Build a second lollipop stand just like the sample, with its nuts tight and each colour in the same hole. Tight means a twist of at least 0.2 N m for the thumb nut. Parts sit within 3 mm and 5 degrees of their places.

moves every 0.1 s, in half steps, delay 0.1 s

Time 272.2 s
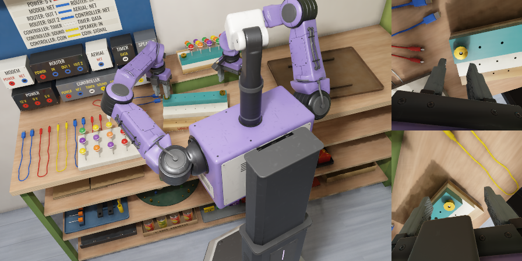C546 R520757561499600500579501439094e572652515 L438759549500600501596500474038e414691468

R654478550e602500487 L443506418498400499500
R656478549e598506485 L444508416498398499500
R657476550e595510483 L443508418498398499500
R657476550e589514482 L443512418498398499500
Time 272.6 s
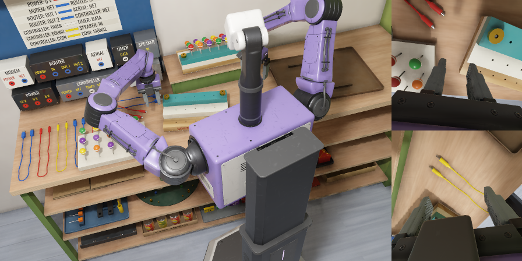C546 R546753570499600500580501439094e589653513 L429760536500600501595500530038e404690454

R651478548e579518483 L443512418498400499500
R629482542e562516487 L444514419497400501500
R601486531e545514492 L445516422497404501500
R563492520e524508496 L454514434499420502500
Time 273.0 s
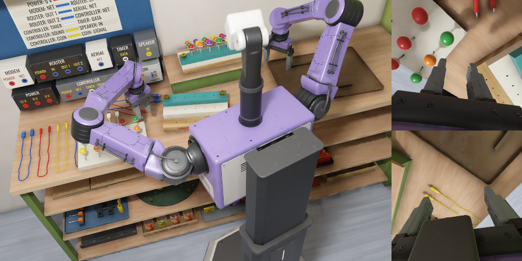C546 R571749578499600500580501440094e601656510 L418762521500600501558500582038e398692441

Re510504499 L465512450500438500500
L481508470500464500500
L491504485498482499500
hold
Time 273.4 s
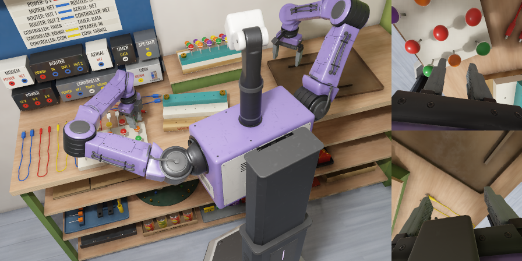C546 R575748579499600500580500439094e603656510 L414764515500600501534499594038e395694434

hold
hold
hold
L498514499
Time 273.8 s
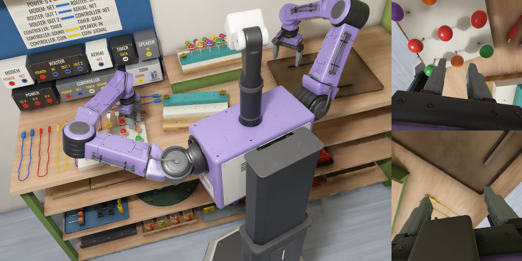C546 R575748579500600500580500439094e603656510 L414764515500600500533500594038e395694434

L498528496
L498538496
L499540497
L501538498
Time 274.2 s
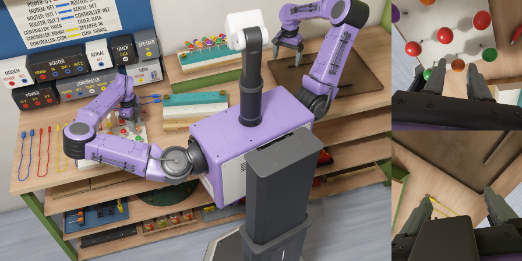C546 R575748579500600500580500439094e602656510 L413769514500600500533500594038e395696434

L501534498
L500524500
hold
hold
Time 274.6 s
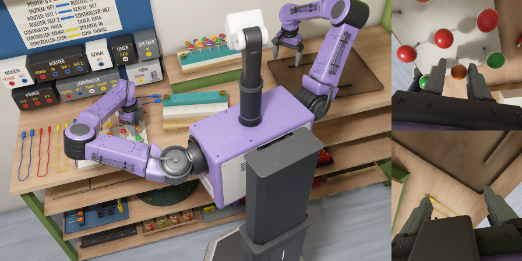C546 R575748579500600500580500439094e602656510 L413773514500600500533500594038e395697435

hold
L500500500500500500482
hold
hold
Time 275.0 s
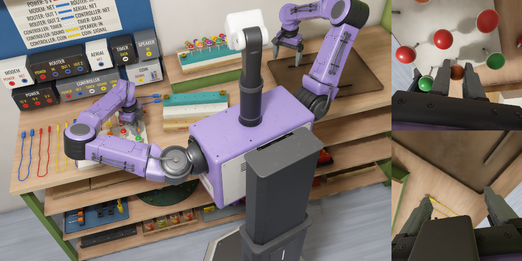C546 R575748579500600500580500439094e602656510 L413773514500600500533500594025e395697435

hold
L501496498500500500494
L501480498
L500462500
L500446500
L500444500
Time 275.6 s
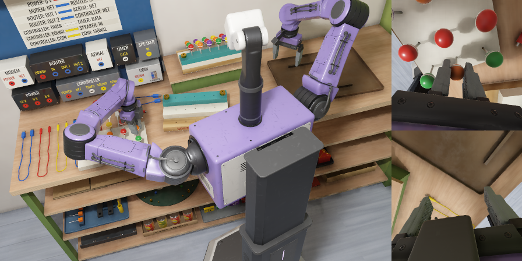C546 R575748579500600500580500439094e602656510 L413770514500600500533500594025e395695434

L500458500
hold
hold
hold
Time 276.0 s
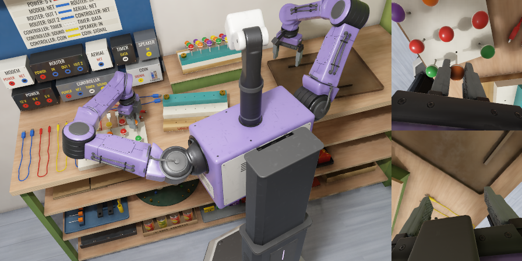C546 R575748579500600500580500439094e602656510 L413763514500600500533500594025e395693433

hold
L514480504
L534464507
L572464513
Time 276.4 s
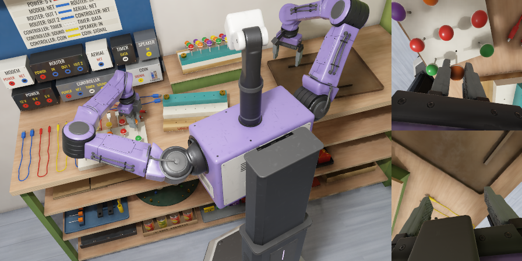C546 R575748579500600500580500439094e602656510 L415761515500600500533500594025e396692434

L608478519
L638490528
L653498533
L658498534
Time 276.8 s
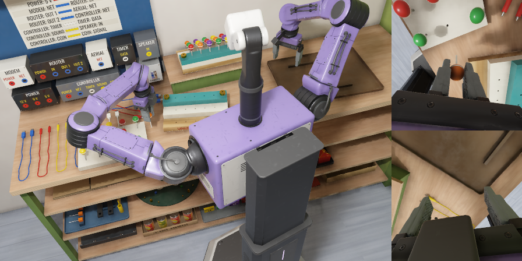C546 R575748579500600500580500439094e602656510 L435758519499600500533500594025e400689444

L661498533
L662496531
L662498531502500497500
L659498532
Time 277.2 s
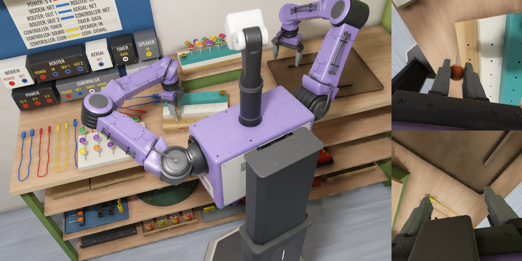C546 R575748579500600500580500439094e602656510 L462758524499600500533501594025e409687460

L657498531
L652500532
L640506528
L604524522
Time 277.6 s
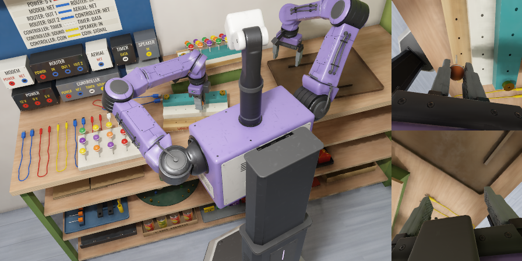C546 R575748579500600500580500439094e602656510 L487758529500600500533500594025e424687474

L564538514
L529536506
L510522504
hold
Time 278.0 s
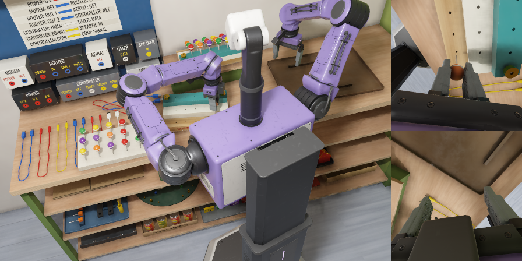C546 R575749579500600500580500439094e602656510 L495763531501600500533500594025e430690479

hold
hold
hold
hold
